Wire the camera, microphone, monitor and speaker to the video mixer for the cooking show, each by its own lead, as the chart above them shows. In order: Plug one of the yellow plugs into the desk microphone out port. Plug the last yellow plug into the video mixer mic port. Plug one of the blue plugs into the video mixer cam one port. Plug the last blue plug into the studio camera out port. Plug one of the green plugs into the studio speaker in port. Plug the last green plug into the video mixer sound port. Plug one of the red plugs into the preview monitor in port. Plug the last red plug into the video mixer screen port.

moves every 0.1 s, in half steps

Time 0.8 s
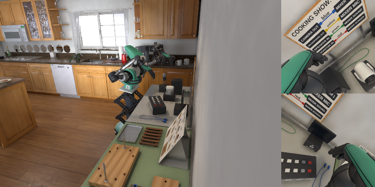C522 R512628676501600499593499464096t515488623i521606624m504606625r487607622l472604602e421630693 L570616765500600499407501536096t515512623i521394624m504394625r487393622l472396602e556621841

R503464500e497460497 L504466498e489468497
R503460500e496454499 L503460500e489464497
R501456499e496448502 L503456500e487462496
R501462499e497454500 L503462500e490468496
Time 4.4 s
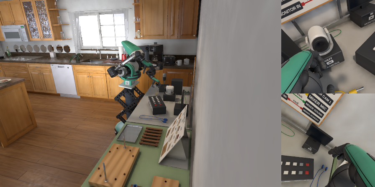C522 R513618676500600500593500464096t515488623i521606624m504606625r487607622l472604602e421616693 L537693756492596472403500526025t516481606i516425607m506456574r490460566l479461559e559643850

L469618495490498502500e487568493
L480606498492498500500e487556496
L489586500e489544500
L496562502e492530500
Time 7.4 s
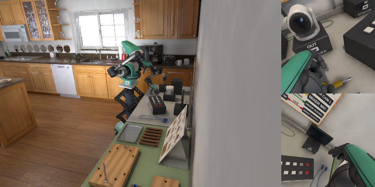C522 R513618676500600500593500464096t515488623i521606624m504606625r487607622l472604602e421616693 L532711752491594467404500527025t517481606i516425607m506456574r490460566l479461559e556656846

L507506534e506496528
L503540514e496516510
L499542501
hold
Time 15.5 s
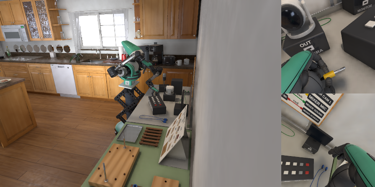C522 R513618676500600500593500464096t515488623i521606624m504606625r487607622l472604602e421616693 L535718747490594467404500528002t518466606i518442608m507455563r490458557l478459552e554659845

Lr500499499
L500498500
hold
L500496500
L499480501500504500500e506482503
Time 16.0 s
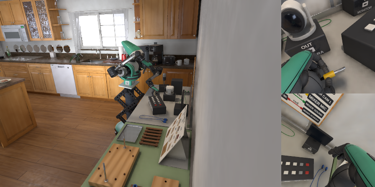C522 R513618676500600500593500464096t515488623i521606624m504606625r487607622l472604602e421616693 L535716747490594467404500528002t517466606i518442608m507455563r490457556l478458551e555659845

L499458504500508500500e510470510
L500446511500524500500e516462532
L501450523501544501500e521456556
L501452531503558500500t501495497i502508496r500499500
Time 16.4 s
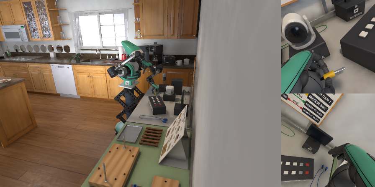C522 R513618676500600500593500464096t515488623i521606624m504606625r487607622l472604602e421617692 L534707750485594470410500544002t517466606i518442608m507455563r490457556l478458551e558651851

L500452533500566500500t501493496i502509495
L498454534500568500500t501492496i502511494
L497456533501570501500t501490495i502512493e505442562
L498460531503570500500t501489494i502513492e501442551
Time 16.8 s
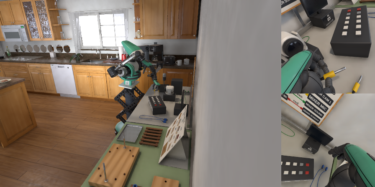C522 R513618676500600500593500464096t515488623i521606624m504606625r487607622l472604602e421616693 L534698757473594481440499580002t518466605i519443608m507455563r490457556l478458551e560641866

L499464530500568500500t502487493i502514491e498452540
L499470530500568500500
L499472527499568501500
L498476526499566501500
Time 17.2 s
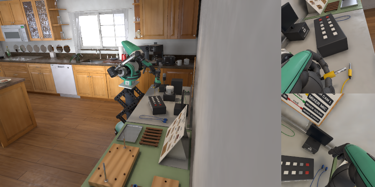C522 R513618676500600500593500464096t515488623i521606624m504606625r487607622l472604602e421616693 L533691763469595495483499599001t517465605i520443607m507455563r490457556l478458551e560634872

L495482526500566500500
L494488527500568500500
L494492527500568500500
L494496530500568500500
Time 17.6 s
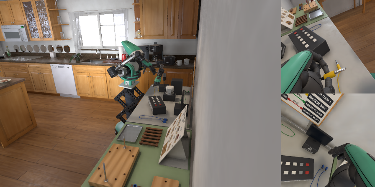C522 R513618676500600500593500464096t515488623i521606624m504606625r487607622l472604602e421616693 L532689769470595509530500596001t517465605i520443607m507455563r490457556l478458551e560639871

L492496531500570500500e502514466
L492498534500570500500e502508463
L491500536500568500500e500506465
L487506543500568500500e501510470
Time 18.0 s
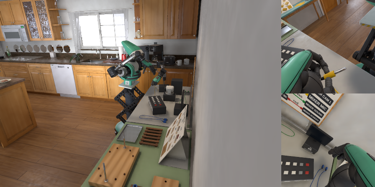C522 R513618676500600500593500464096t515488623i521606624m504606625r487607622l472604602e421616693 L531688777478595521571500571001t518465605i520443607m507455563r490457556l478458551e560642865

L486512550500570500500e499510475
L484518551500570500500e499510475
L486520547501568499500e499506472
L486522541501568499500e498506470
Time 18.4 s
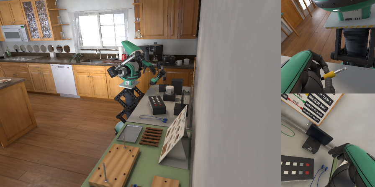C522 R513618676500600500593500464096t515488623i521606624m504606625r487607622l472604602e421616693 L528691787491596528596501529001t518465605i520443607m507455563r490457556l478458551e560644860

L487522540499568499500e498504470
L488520539499570499500
L487522540500568500500
L487520540500568500500
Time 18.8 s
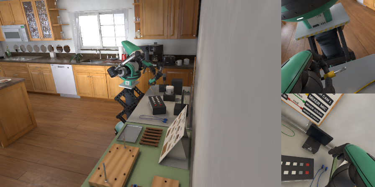C522 R513618676500600500593500464096t515488623i521606624m504606625r487607622l472604602e421616693 L526695795505596527598500481001t518465605i520443607m507455563r490457556l478458551e559645854

L487520540500568500500e499478477
L488518539500568500500e502446474
L491516538500568500500e501430473
L491518538500568500500e498448476
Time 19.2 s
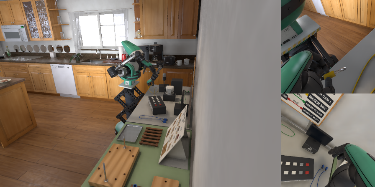C522 R513618676500600500593500464096t515488623i521606624m504606625r487607622l472604602e421616693 L525700803517596521578500437001t518465605i520443607m507455563r490457556l478458551e559637850

L491518538500568500500e495452476
L490518540499568501500e495462482
L490518540499566501500e491456478
L491520538500566503500e492464482
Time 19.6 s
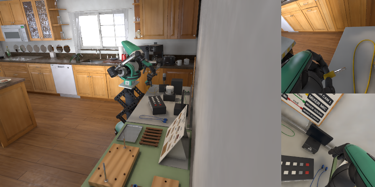C522 R513618676500600500593500464096t515488623i521606624m504606625r487607622l472604602e421616693 L523704810524597510539500408001t518465605i520443607m507455563r490457556l478458551e558628845

L494522538501566501500e492478482
L501524534501560501500e497494492
L511528527500550500500
L522530515500530500500
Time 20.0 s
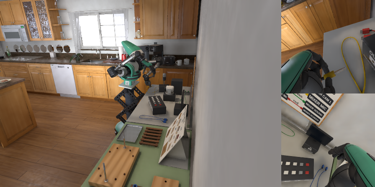C522 R513618676500600500593500464096t515488623i521606624m504606625r487607622l472604602e421616693 L523709817526597499497500400001t518465605i520443607m507455563r490457556l478458551e557625844

L528532505500512500500
L523522499t503488494i502513493
Lt503489495i502511494
L501500499t502491496i502510495m500500499
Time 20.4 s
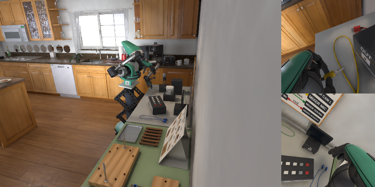C522 R514618676500600500593500464096t515488623i521606624m504606625r487607622l472604602e421616693 L528714817525597498492500400001t519466606i521443608m507455563r490457556l478458551e558627845

Lt501495498i499506496r500500499
Li496507495
Li500506496
Li501506497
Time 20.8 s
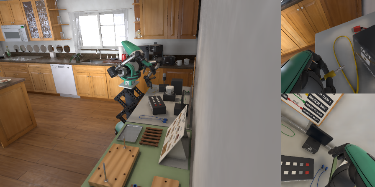C522 R513618676500600500593500464096t515488623i521606624m504606625r487607622l472604602e421616693 L528714817526597498492500400002t519466606i518443608m507455562r490457556l478458551e558627845

hold
hold
L513500498500502506500
L528502496502504510500
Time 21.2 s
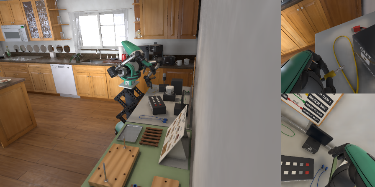C522 R513618676500600500593500464096t515488623i521606624m504606625r487607622l472604602e421616693 L528714817524597498491500400002t519466606i518443608m507455562r490457555l478458551e558626846

L544502497502504513500
L547500500502506513500
L541500500500504508500
L531500499499502504500
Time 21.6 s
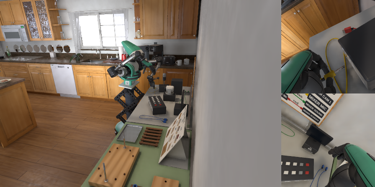C522 R514618676500600500593500464096t515488623i521606624m504606625r487607622l472604602e421616693 L537714817516599498488500401002t519466606i518443608m507455562r490457555l478458551e559625853

L521500498
L513498498
L510500498
L510500498
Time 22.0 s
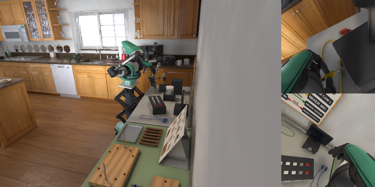C522 R513618676500600500593500464096t515488623i521606624m504606625r487607622l472604602e421616693 L540714816515599498488500401002t519466606i518443608m507455562r490457555l478458551e559625854

L508500500t500494497i501507496
Lt501492496i502508495
Lt501491495i502510494
L507500498t501490494i502511493
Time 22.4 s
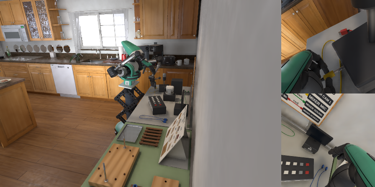C522 R513618676500600500593500464096t515488623i521606624m504606625r487607622l472604602e421616693 L540714816515599498488500401002t518466606i518443608m507455562r490457555l478458551e559625855

Lt502488494i503512493
Lt502487493i503514491
L504500498
L489500500e497496489
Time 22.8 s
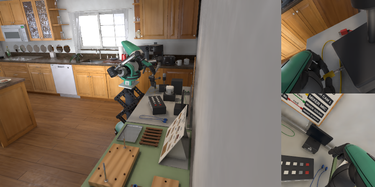C522 R513618676500600500593500464096t515488623i521606624m504606625r487607622l472604602e421616693 L540714816516599498488500401001t518465605i519443608m507455562r490457555l478458551e559625854

L473500502
L473498502t501489495i502512493
Lt501494498i501508496
Lt501496498i500506496
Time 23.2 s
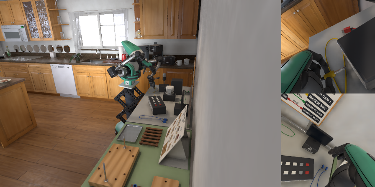C522 R513618676500600500593500464096t515488623i521606624m504606625r487607622l472604602e421616692 L536714816516599498488500401001t518466606i520443608m507455562r490457555l478458551e559625852

hold
Li501506497
hold
L501500501501500501500
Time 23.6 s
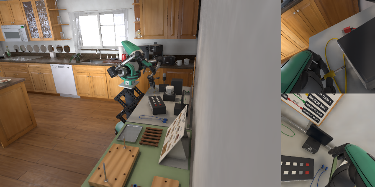C522 R513618676500600500593500464096t515488623i521606624m504606625r487607622l472604602e421616692 L536714816515599498488500401002t519466606i518443608m507455562r490457555l478458551e559625853

L510498501502502504500
L517496502
L516496501
hold
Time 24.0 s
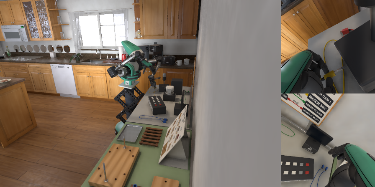C522 R513618676500600500593500464096t515488623i521606624m504606625r487607622l472604602e421616692 L539713817514599498487500401002t519466606i519443608m507455562r490457555l478458551e559624854

L504500498
L506500497
L511500497
L511498497
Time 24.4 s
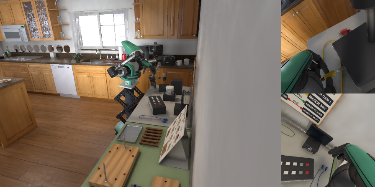C522 R513618676500600500593500464096t515488623i521606624m504606625r487607622l472604602e421616692 L540713816513599498487500401002t519466606i519443608m507455562r490457555l478458551e559624855

L508498500500500500500t500495498i502508496
Lt501493497i502509495
L507502498t501492496i502511494
Lt501490495i501512493
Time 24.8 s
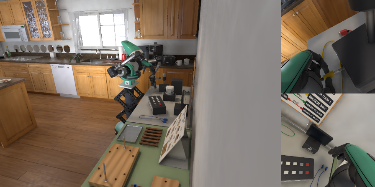C522 R513618676500600500593500464096t515488623i521606624m504606625r487607622l472604602e421616692 L540713816513599499487500401002t518466606i519443608m507455562r490457555l478458551e559624855

Lt502489494i502513492
Lt501490495i502512493
Lt501494498i502507496
Lt500496498i500506496
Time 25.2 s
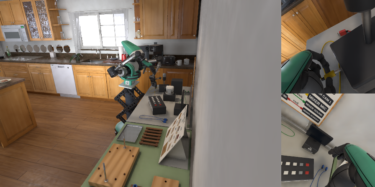C522 R514618676500600500593500464096t515488623i521606624m504606625r487607622l472604602e421616692 L541713816513599499487500401002t519466606i522443608m507455562r490457555l478458551e559624855

Lt499494497i498508494
Lt500496498i500507496
hold
L510498501
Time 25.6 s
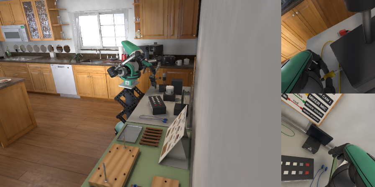C522 R513618676500600500593500464096t515488623i521606624m504606625r487607622l472604602e421616692 L541713816513599499487500401002t518466606i518443608m507455562r490457555l478458551e559624855

L527498501
L540500499
L547500497500500500500t501495498
L538500497t502493496i502509494
